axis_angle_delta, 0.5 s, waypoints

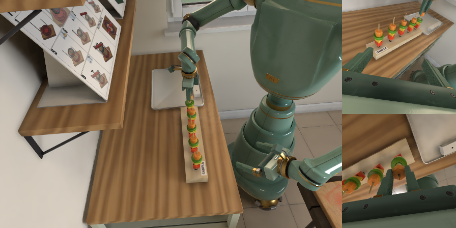R 388 -262 920, 0 0 -100, -77 -63 0, 26. L 486 162 972, 5 -89 -45, -100 -5 0, 110. Camera 986 400 1719, -41 -56 -72, -77 64 -6

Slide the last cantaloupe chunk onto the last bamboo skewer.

right position: 0.0 -0.1 -1.3; rotation: -0.41 -0.88 -0.25 0.1; gripper: 2.5
left position: 0.0 0.0 0.0
